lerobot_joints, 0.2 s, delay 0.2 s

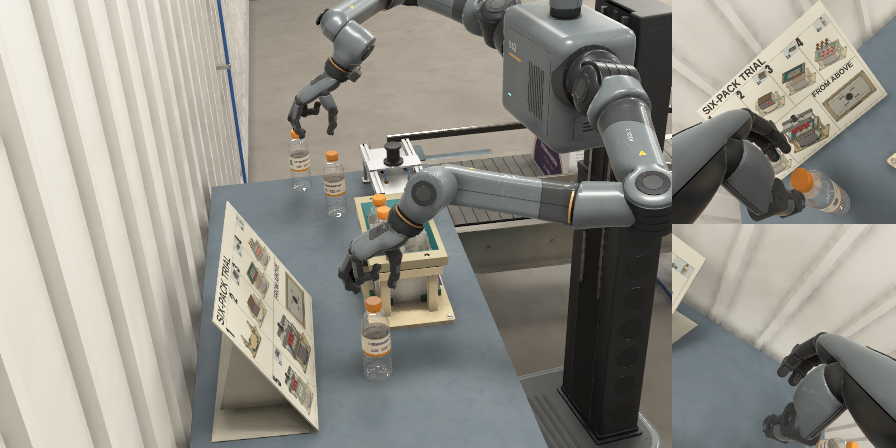R joints 70 85 -63 116 -115 72 -112, 541 -222 1101, 0 0 -100, 97 -26 0, 48, tips 16 14 123, 27 79 124, 6 79 124, -13 40 67. L joints 13 73 -22 121 55 -57 30, 557 299 1015, 0 -2 -100, -97 25 -1, 48, tips 17 -15 124, 26 -79 125, 6 -79 124, -13 -40 66. Torso joints 734. Base. Camera 864 1546 1877, -17 -85 -50, -97 24 -8
{"right_j1.pos": 70.0, "right_j2.pos": 84.7, "right_j3.pos": -62.8, "right_j4.pos": 115.9, "right_j5.pos": -115.4, "right_j6.pos": 72.5, "right_j7.pos": -112.0, "right_grip.pos": 50, "right_thumb_x.pos": 16.5, "right_thumb_y.pos": 14.5, "right_thumb_z.pos": 123.3, "right_index_x.pos": 26.5, "right_index_y.pos": 79.3, "right_index_z.pos": 124.4, "right_middle_x.pos": 5.6, "right_middle_y.pos": 79.0, "right_middle_z.pos": 124.4, "right_ring_x.pos": -13.1, "right_ring_y.pos": 40.2, "right_ring_z.pos": 66.6, "left_j1.pos": 13.2, "left_j2.pos": 73.2, "left_j3.pos": -21.6, "left_j4.pos": 120.7, "left_j5.pos": 55.2, "left_j6.pos": -57.0, "left_j7.pos": 29.8, "left_grip.pos": 50, "left_thumb_x.pos": 16.7, "left_thumb_y.pos": -14.8, "left_thumb_z.pos": 123.7, "left_index_x.pos": 26.5, "left_index_y.pos": -78.9, "left_index_z.pos": 124.9, "left_middle_x.pos": 5.6, "left_middle_y.pos": -79.1, "left_middle_z.pos": 124.5, "left_ring_x.pos": -13.1, "left_ring_y.pos": -40.1, "left_ring_z.pos": 66.3, "t1.pos": 734.1, "forward.pos": 0.0, "left.pos": 0.0, "turn_left.pos": 0.0}

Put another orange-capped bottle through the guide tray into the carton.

{"right_j1.pos": 70.0, "right_j2.pos": 84.7, "right_j3.pos": -62.8, "right_j4.pos": 115.9, "right_j5.pos": -115.4, "right_j6.pos": 72.5, "right_j7.pos": -112.0, "right_grip.pos": 50, "right_thumb_x.pos": 16.6, "right_thumb_y.pos": 14.5, "right_thumb_z.pos": 123.3, "right_index_x.pos": 26.4, "right_index_y.pos": 79.1, "right_index_z.pos": 124.4, "right_middle_x.pos": 5.6, "right_middle_y.pos": 79.5, "right_middle_z.pos": 124.6, "right_ring_x.pos": -13.2, "right_ring_y.pos": 40.2, "right_ring_z.pos": 66.7, "left_j1.pos": 13.1, "left_j2.pos": 70.9, "left_j3.pos": -24.8, "left_j4.pos": 118.5, "left_j5.pos": 51.2, "left_j6.pos": -55.7, "left_j7.pos": 29.4, "left_grip.pos": 50, "left_thumb_x.pos": 16.7, "left_thumb_y.pos": -14.5, "left_thumb_z.pos": 123.7, "left_index_x.pos": 26.4, "left_index_y.pos": -79.0, "left_index_z.pos": 124.9, "left_middle_x.pos": 5.6, "left_middle_y.pos": -78.9, "left_middle_z.pos": 124.8, "left_ring_x.pos": -13.3, "left_ring_y.pos": -40.0, "left_ring_z.pos": 65.9, "t1.pos": 734.1, "forward.pos": 0.0, "left.pos": 0.0, "turn_left.pos": 0.0}
